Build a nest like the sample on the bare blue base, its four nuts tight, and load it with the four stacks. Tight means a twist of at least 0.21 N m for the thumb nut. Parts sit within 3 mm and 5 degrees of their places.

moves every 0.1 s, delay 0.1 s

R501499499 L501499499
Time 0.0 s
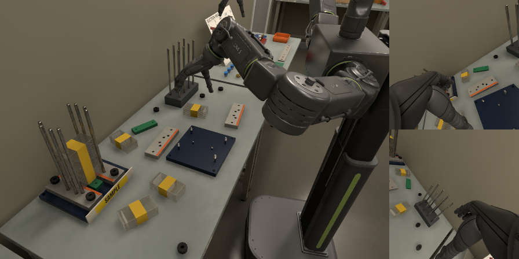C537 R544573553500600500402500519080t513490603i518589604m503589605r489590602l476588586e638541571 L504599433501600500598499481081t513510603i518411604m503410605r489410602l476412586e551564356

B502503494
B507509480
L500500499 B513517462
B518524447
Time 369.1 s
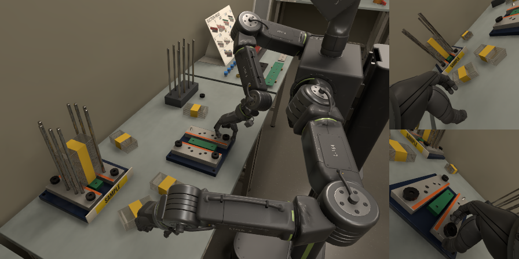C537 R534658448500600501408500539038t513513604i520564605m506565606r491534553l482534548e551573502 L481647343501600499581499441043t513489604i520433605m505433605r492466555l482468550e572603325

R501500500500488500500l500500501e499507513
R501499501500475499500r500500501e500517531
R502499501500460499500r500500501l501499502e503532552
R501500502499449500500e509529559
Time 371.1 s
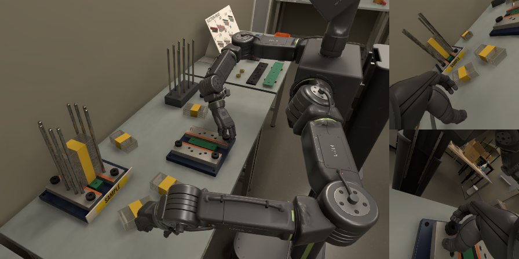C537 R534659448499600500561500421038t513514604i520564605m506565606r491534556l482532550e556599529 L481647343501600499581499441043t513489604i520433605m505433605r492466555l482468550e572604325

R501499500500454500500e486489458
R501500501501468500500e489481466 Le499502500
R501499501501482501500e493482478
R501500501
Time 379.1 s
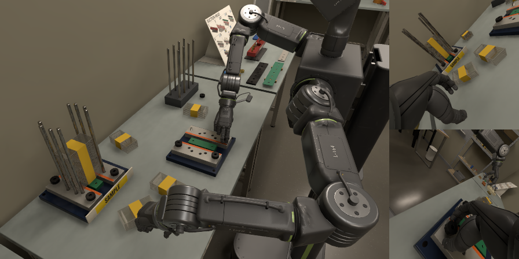C537 R534659448499600501479501402038t513514605i520564605m505565605r492533555l482533550e559573529 L481647343501600499581499441043t513489604i520433605m505433605r492466555l482468550e572604325

R502500502500456500500e496563508
R502500501500447499500e492553490
R502499499499442500500e487538475
R501499498499440500500e483520463
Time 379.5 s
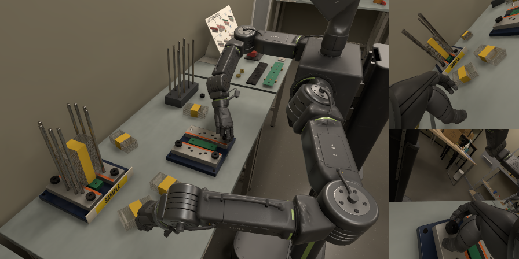C537 R534659449499600501531501405038t513514605i520564605m505565605r492533555l482533550e558594534 L481647343501600499581499441043t513489604i520433605m505433605r492466555l482468550e572604325

R501499499499440500500e482508456
R501499500500446500500e483502455
R501499500500456500500e486490459
R501499500501469501500e490482468
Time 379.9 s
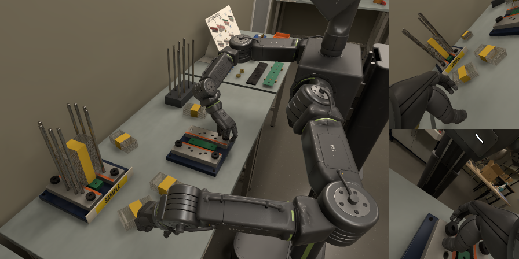C537 R534658448500600499584499445038t513514605i520564605m505565605r492533555l482533550e553599521 L481647343501600499581499441043t513489604i520433605m505433605r492466555l482468550e572604325

Re494483480
R501499501501493501500
hold
hold
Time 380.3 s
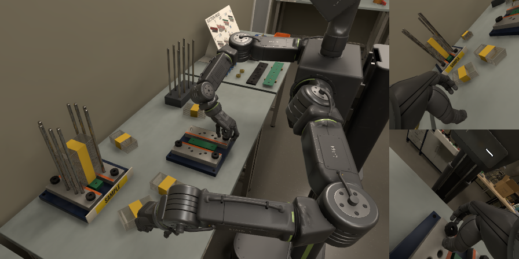C537 R534658448500600499593500464038t513514605i520564605m505565605r492533555l482533550e550595513 L481647343501600499581499441043t513489604i520433605m505433605r492466555l482468550e572604325

hold
hold
Rt500505500i500496500m500495500
hold
Rt500505500i500495500m500495500
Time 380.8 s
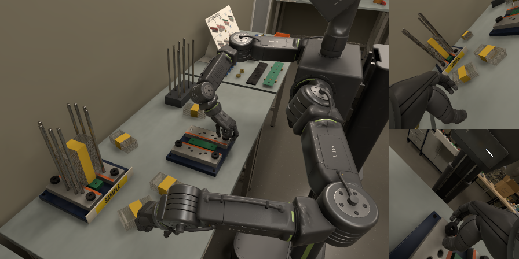C537 R534658448500600499593500464034t513516605i520562605m505562605r492533555l482533550e550595513 L481647343501600499581499441043t513489604i520433605m505433605r492466555l482468550e572604325

Rt500505500i500496500m500495500
Rt500504500i500496500m500495500
Rt500504500i500496500m500499500
Rt500505500i500496500m500501500
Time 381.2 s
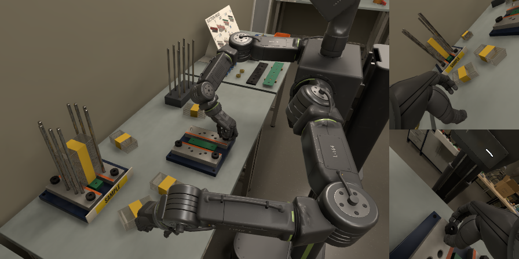C537 R534658448500600499593500464024t513521605i520557605m505558606r492533555l482533550e550594513 L481647343501600499581499441043t513489604i520433605m505433605r492466555l482468550e572604325

Rt500503499i499499500m500498499
Rt501509498i499497499m500493498r500501499l500500499
Rt501512496i499494498m500491497r500500497l500500498
Rl501500498
Rt501512497l501500498
Rr500500498l501500498
Rr500500498l500500498
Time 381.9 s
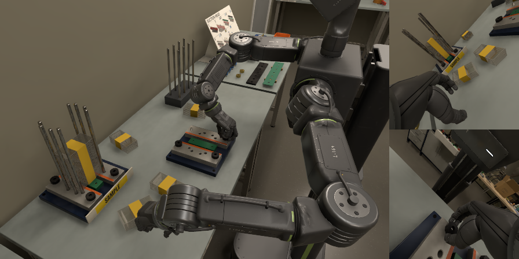C537 R534658448500600499593500464021t513523604i520556605m506557605r492533552l483533547e550595513 L481647343501600499581499441043t513489604i520433605m505433605r492466555l482468550e572604325

Rr500500498l500500498
hold
R501500500500505500500r500500498l500500498
R501500500500512500500e503511510
R501500500500523500500e506514520
R501500500500535500500r499501499l500501499
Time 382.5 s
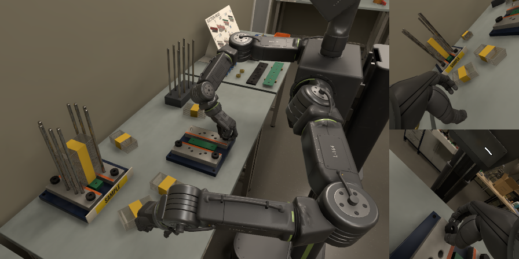C537 R534658448500600500591500459021t513523604i521556605m506557605r492533549l482533544e551595514 L481647343501600499581499441043t513489604i520433605m505433605r492466555l482468550e572604325

R501499501500543500500
R501499500500547500500t501514496i498493499m499492498r500501499
R501499500500548500500t501515495i498492498m499491497r500501499l500501499
R501500501499548501500t502517495i498491498m499490497
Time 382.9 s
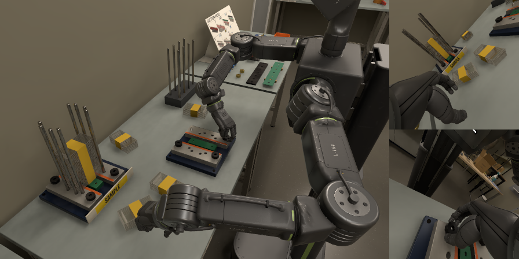C537 R534658448499600501564501423021t513523604i521556605m506557605r492534548l482534544e554597525 L481647343501600499581499441043t513489604i520433605m505433605r492466555l482468550e572604325

R500500501499549501500r500501499
R500499501499549500500t501517495l500501500e509461513
R500500501499547500500r500501499e505451500
R501500501499545500500e503459496
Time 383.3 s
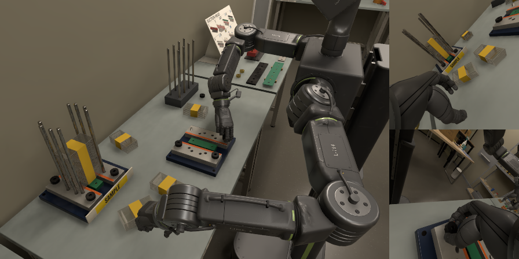C537 R534658448499600501511501401020t514523604i520556605m505556605r492535547l482535543e558590534 L481647343501600499581499441043t513489604i520433605m505433605r492466555l482468550e572604325

R502500501500543500500e504491504
R502500501500544500500t498517494m500492497e504523512
R500500501499546501500
R499500501499549502500
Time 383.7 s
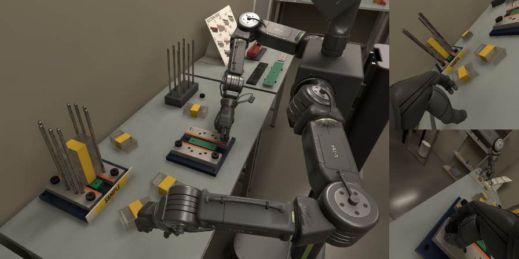C537 R534659448501600502460502408020t513524604i520556605m505556605r492536547l482535543e560583535 L481647343501600499581499441043t513489604i520433605m505433605r492466555l482468550e572604325

R499500501499550502500
R499500501500550501500e488521480
R499500501500549500500e484507470 Le500496500
R500500501501549500500e480486459 Le500496500
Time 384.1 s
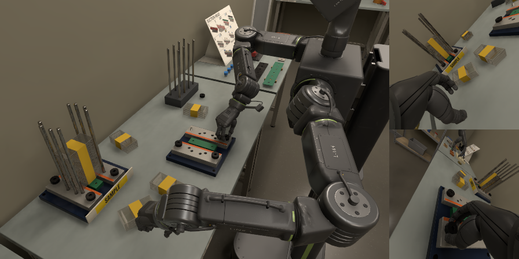C537 R534658448500600500416500445020t512523604i520556605m505556605r492536547l482535543e559596535 L481647343501600499581499441043t513489604i520433605m505433605r492466555l482468550e572604325

R500499501501549500500e479467449
R500499501501549501500e482449436
R500499501502546501500e488443432
R501499502502539501500t503518495e496451439
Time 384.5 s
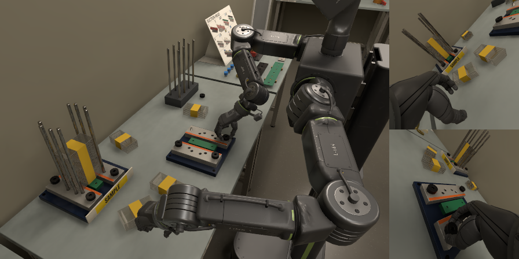C537 R534658448501600499400501500020t511523604i520555605m505556605r492536547l482535543e552587519 L481647343501600499581499441043t513489604i520433605m505433605r492466555l482468550e572603325

R501498502502530500500e500466455
R501499502501518500500e501482473
Rt503517495i499493498m500493498
R501499502t503513497i499495499m500495499
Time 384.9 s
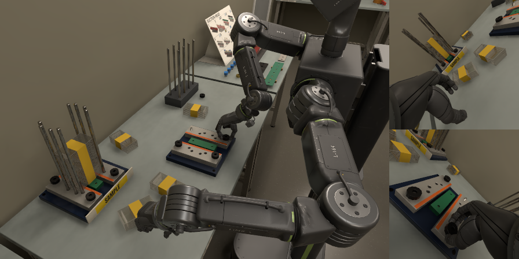C537 R534658448501600500407501538020t512522604i520555605m505556605r492536547l482535543e551574503 L481647343501600499581499441043t513489604i520433605m505433605r492466555l482468550e572604325

Rt502515496i499494498
Rt502518495i499493498m500494498
Rt501512497i499495498m500496498
Rt500503500i500499500m500499500
Rt500499500i500501500m500501500
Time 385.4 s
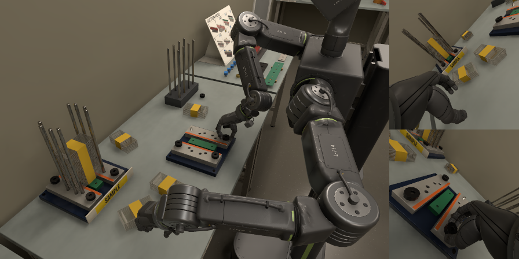C537 R534658448501600500408500540021t512522605i520556605m505556605r492536547l482535543e551573502 L481647343501600499581499441043t513489604i520433605m505433605r492466555l482468550e572603325

Rt500499500i500502500m500502500
Rt500498500i500502500m500502500
Rt500498500i500503500m500503500
Rt500494499i500507500m500507500r500500501l500500501
Rm500507500r500498505l500498504
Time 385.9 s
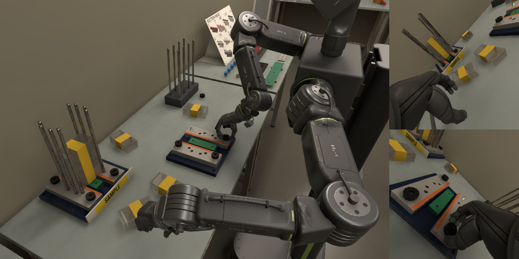C537 R534658448501600500408500540028t512518605i521559605m505559606r492536547l482535543e551573502 L481647343501600499581499441043t513489604i520433605m505433605r492466555l482468550e572603325

Rt500496500r500499504l500499503
Rr500498504l501498504
Ri499501500r500500504l500500502
hold
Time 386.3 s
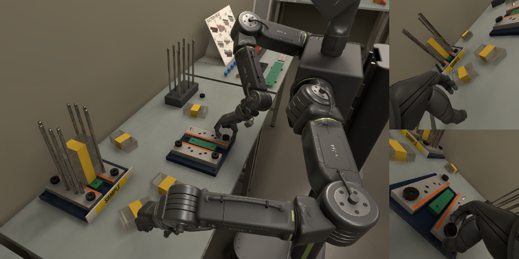C537 R534658448501600500408500540038t512513605i520564605m505565606r492534552l482533547e551573502 L481647343501600499581499441043t513489604i520433605m505433605r492466555l482468550e572603325

R501500501500497500500l500500501
R501500501500488500500r500500502l501499502e500506512
R501500501500476500500e500516528
R502499500500461500500l500500501e502531549
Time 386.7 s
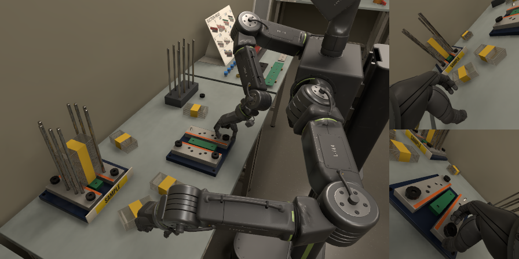C537 R534658448501600501405500532039t512513605i520565605m505565606r492534555l482533549e551573503 L481647343501600499581499441043t513489604i520433605m505433605r492466555l482468550e572604325

R501499501500450500500l500500501e507530558
R501499501499444500500e513515554
R501500501499442501500e516496544
R502500500499441500500e517489535
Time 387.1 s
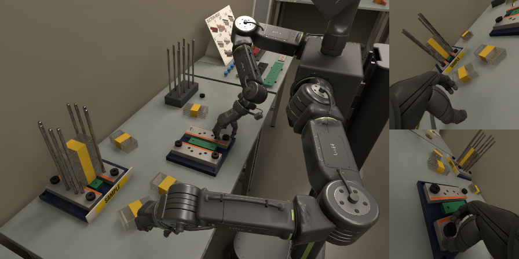C537 R534658448501600501403501475039t512513605i520565605m505565606r492534556l482533550e553581520 L481647344501600499581499441043t513489604i520433605m505433605r492466555l482468550e572603325

R502499501499441500500e515489528
R502499501499440499500e512488518
R502499501498443499500e506465491
R498498499498455501500e502470484
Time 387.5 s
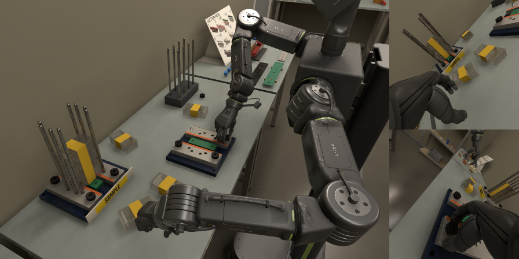C537 R535659448501600503443503418039t512513605i520565605m505565606r492534556l482533550e558578530 L481647343501600499581499441043t513489604i520433605m505433605r492466555l482468550e572603325

R496496499497468502500e500501500
R497497499498475501500e500535519
R501499502499475500500e501551526
R502500503499471500500e501556519
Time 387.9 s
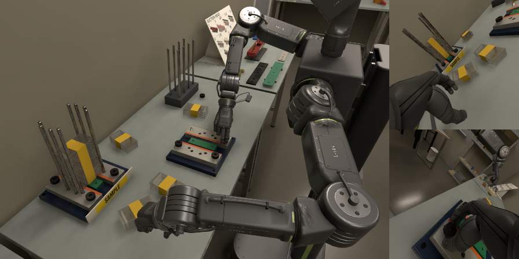C537 R533658448500600501480501402039t512513605i520565605m505565605r492534556l482533550e559576530 L481647343501600499581499441043t513489604i520433605m505433605r492466555l482468550e572604325

R502500502500460500500e498557506
R501499500500450500500e493551491
R501499499499443500500e488540476
R501499500499441500500e484522465
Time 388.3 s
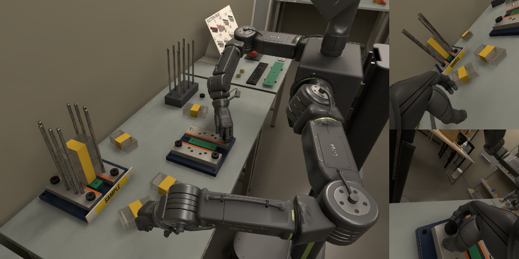C537 R534659448499600501528501404039t512513605i520565605m505565605r492534556l482533550e558594534 L481647343501600499581499441043t513489604i520433605m505433605r492466555l482468550e572604325

R502499500499440500500e482509457
R502499500500444500500e483502455
R502499499500453500500e485490458
R501499500501466501500e488479465
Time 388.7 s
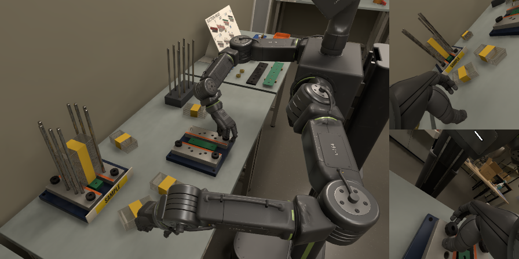C537 R534658448500600499582499443039t512513605i520565605m505565605r492534556l482533550e553600522 L481647343501600499581499441043t513489604i520433605m505433605r492466555l482468550e572603325

R501500501501481501500e493480478
hold
hold
hold
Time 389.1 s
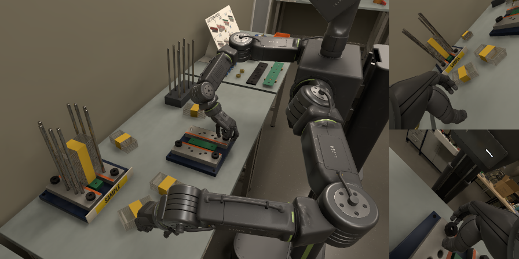C537 R534658448500600499593500464039t512513605i520565605m505565605r492534556l482533550e550595513 L481647343501600499581499441043t513489604i520433605m505433605r492466555l482468550e572604325

hold
hold
R501499500t500505500i500496500m500495500
Ri500495500
Rt500505500m500494500
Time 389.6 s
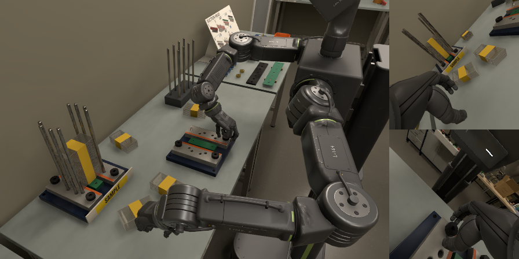C537 R534658448500600499593500464034t512515605i520563605m505563606r492534556l482533550e550594513 L481647343501600499581499441043t513489604i520433605m505433605r492466555l482468550e572604325

Rt500505500i500495500m500494500
Rt500505500i500495500m500494500
Rt500505500i500495500m500499500
Rt500505500i501500500
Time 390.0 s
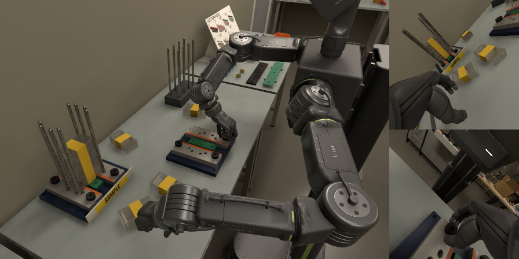C537 R534658448500600499593500464024t513521605i520558605m505557606r492534556l482533550e550594513 L481647343501600499581499441043t513489604i520433605m505433605r492466555l482468550e572604325

Rt500503499i500498500m500496499
Rt501510497i499495498m500492497r500500498l500500498
Rt501515495i499491497m500489496
Rt502517494i499490497m500489495r500500497l501500498
Rm500489496l501500498
Rr500500498
Rr500500498l500500498
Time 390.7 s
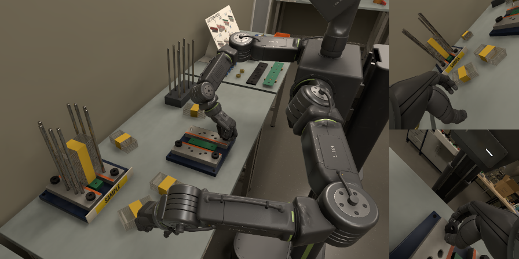C537 R534658448500600499593500464020t513523604i520556605m505557605r492534552l483533547e550594513 L481647343501600499581499441043t513489604i520433605m505433605r492466555l482468550e572604325

Rr500500498l500500498
hold
R501499501500503500500r500500498l500500498
R501499501500510500500e502509508
R501499501500520500500e505514518
R501500501500533501500r500501498l500501499
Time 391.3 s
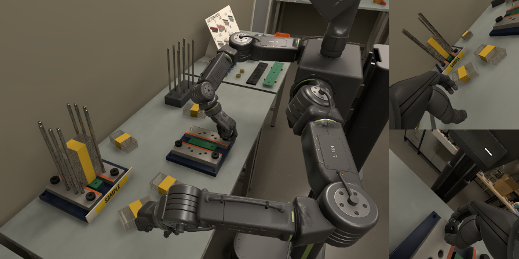C537 R534658448500600500592500460020t513523604i521556605m505557605r492534550l482533544e550595514 L481647343501600499581499441043t513489604i520433605m505433605r492466555l482468550e572604325

R501500501500542501500
R501500501500547500500
R501499501500548500500
R501499501499548500500t502516495r499501499l500501499
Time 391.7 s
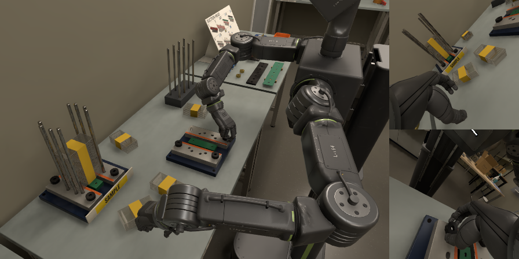C537 R534659448499600501566501425020t513524604i521556605m505557605r492535548l482534543e554597525 L481647343501600499581499441043t513489604i520433605m505433605r492466555l482468550e572604325

R501499501499548500500
R501499501499549500500
R500500501499548500500e506457504
R501499501500546501500e503458496
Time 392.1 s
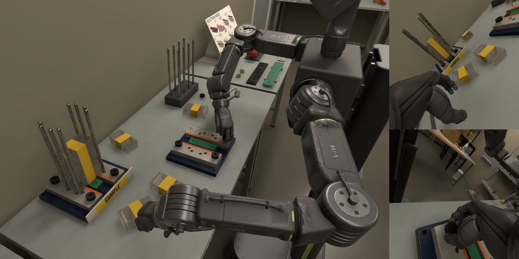C537 R534659448499600501514501401020t513524604i521556605m505556605r491535547l482535543e558591534 L481647343501600499581499441043t513489604i520433605m505433605r492466555l482468550e572604325

R502499501500543500500e503484502
R502500500499544500500e504516511
R501500501499546500500e503536512
R500499501499549502500e499539504
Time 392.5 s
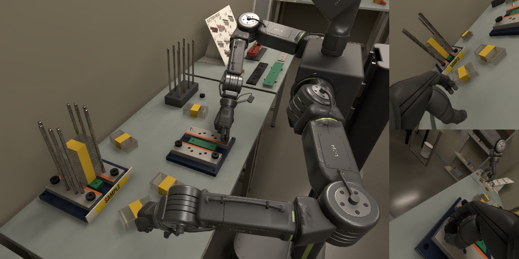C537 R534659448501600502462502407020t513523604i521556605m505556605r491536547l482535543e560583535 L481647343501600499581499441043t513489604i520433605m505433605r492466555l482468550e572603325

R500499501500550502500
R500499500500550502500e490525484
R500499500500549501500e486514473 Le499500500
R500499500500548501500e481493462
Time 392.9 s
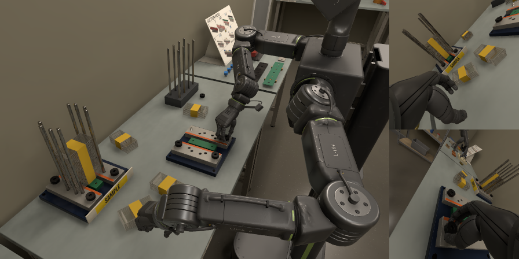C537 R534659448501600501418501443020t514523604i521556605m505556605r491536547l482535543e559595535 L481647343501600499581499441043t513489604i520433605m505433605r492466555l482468550e572603325

R500499500500548501500e479473451
R500499500501548501500e481449439 Le500501500
R500499501501547501500m500492497r500501500e487439432
R501499501501541501500e494447438
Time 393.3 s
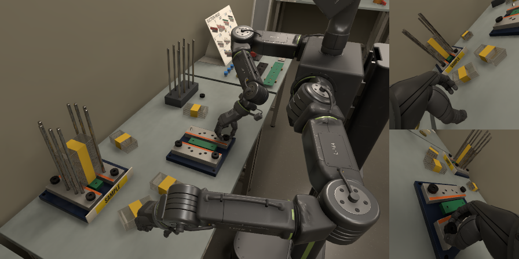C537 R534659448501600500400501497020t513522604i521555605m505555605r491536547l482535543e552589520 L481647343501600499581499441043t513489604i520433605m505433605r492466555l482468550e572602325

R501499502501532501500e499462451
R500499502501520500500e501480470
hold
hold
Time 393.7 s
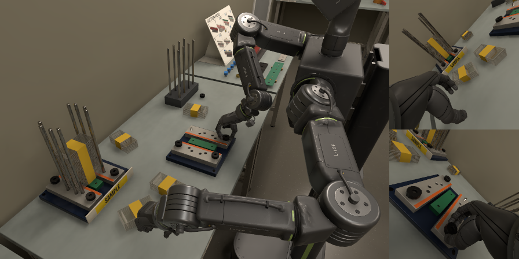C537 R534659448500600500407500537020t513522604i521555605m505555605r491536547l482535543e551574503 L481647343501600499581499441043t513489604i520433605m505433605r492466555l482468550e572603325

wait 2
Rt501510498i499496499m500496499
Rt500501500i500500501m500500501
Rt500499500i500501500m500501500
Rt500499500i500502500m500502500
Rt500499499i500503499m500503499
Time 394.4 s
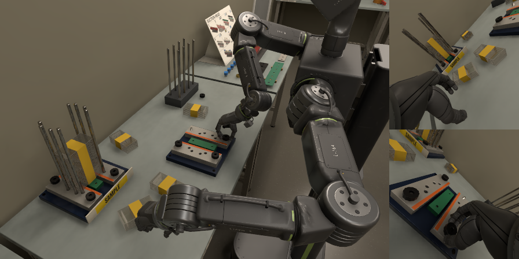C537 R534658448501600500408501540023t513520605i521556605m506555606r491536547l482535543e551574502 L481647343501600499581499441043t513489604i520433605m505433605r492466555l482468550e572603325

Rt500498500i500503500m500503500
Rt500494500i500507500m500508500r500498502l500500502
Rr500499502l500499503
Rt500497500r500498505l501498505
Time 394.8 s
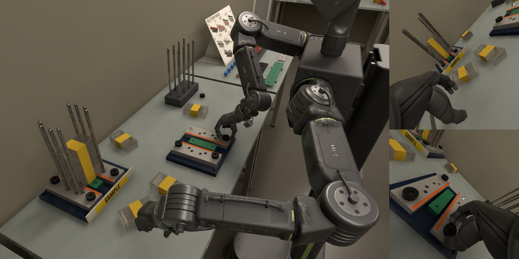C537 R534658448501600500408501540030t513517604i521560605m506560605r491536548l482535543e551574502 L481647343501600499581499441043t513489604i520433605m505433605r492466555l482468550e572603325

Ri499502500r500500504l500499503
R502500500r500500503l500500503
Rr500500502l500500502
R502500500500495500500
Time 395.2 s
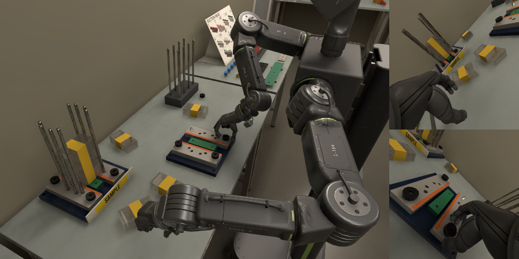C537 R534658448501600500408501540038t513513604i520564605m506565605r492535552l482533547e551574502 L481647343501600499581499441043t513489604i520433605m505433605r492466555l482468550e572603325

R501500501500485500500r500500502l500500501e500508515
R501500501500471500500l500500501e500520535
R501499501500457500500r500500501e504533555
R501499501499448500500r500499501e509526558
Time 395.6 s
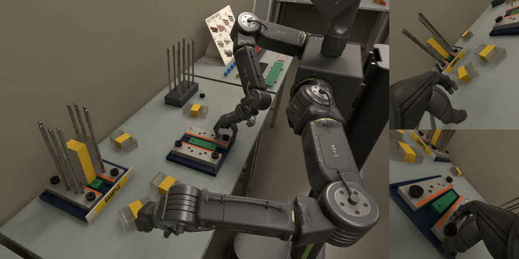C537 R534659448501600501403501525038t513513604i520564605m506565605r492534554l482533549e551576507 L481647343501600499581499441043t513489604i520433605m505433605r492466555l482468550e572603325

R501499501499443501500e514509552
R502499501499441501500e516491540
R503500501499441501500e517488533
R502499501500441500500e515490527
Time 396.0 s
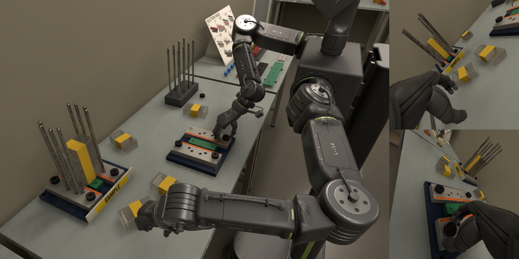C537 R534659448501600501407501462038t513514604i520564605m506565605r492534555l482533550e555580524 L481647343501600499581499441043t513489604i520433605m505433605r492466555l482468550e572603325

R502499501499440499500e510484512
R501498500498446499500e504459483
R498497499497459501500e501478489
R496496499498471502500e500511506
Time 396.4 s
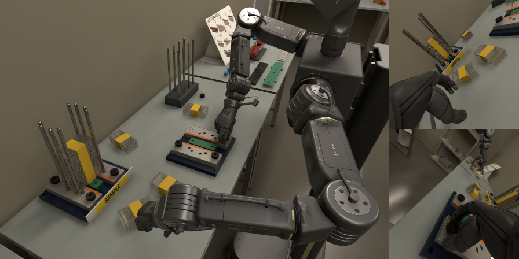C537 R535659448501600503454503411038t513514604i520564605m506565605r492534555l482533550e559574529 L481647343501600499581499441043t513489604i520433605m505433605r492466555l482468550e572603325

R498498500498476501500e501543524
R501499502499476500500e501553523
R502500502499469499500e501555516
R502500501500458500500
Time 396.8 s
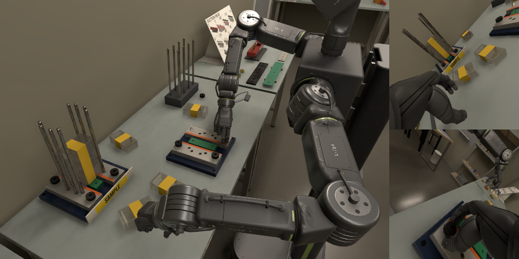C537 R534659448499600501485501401038t513514604i520564605m506565605r492534555l482533550e559581533 L481647343501600499581499441043t513489604i520433605m505433605r492466555l482468550e572603325

R502499500500448500500
R502499499500442500500
R502499500499441500500e483519463
R501499500499441500500e481506455
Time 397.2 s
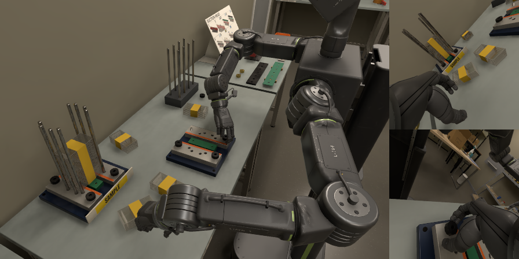C537 R534659448499600501539501408038t513514604i520564605m506565605r492534555l482533550e557598532 L481647343501600499581499441043t513489604i520433605m505433605r492466555l482468550e572604325

R501499500500446500500e483499455
R502500500501455500500e485488457
R501500500501469501500e490480468
R501500501501483501500e494482480
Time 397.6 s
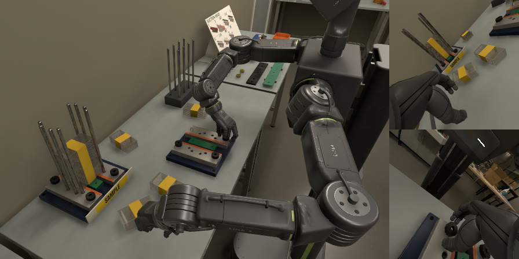C537 R534658448500600499587499450038t513514604i520564605m506565605r492534555l482533550e552599518 L481647343501600499581499441043t513489604i520433605m505433605r492466555l482468550e572603325

hold
hold
hold
hold
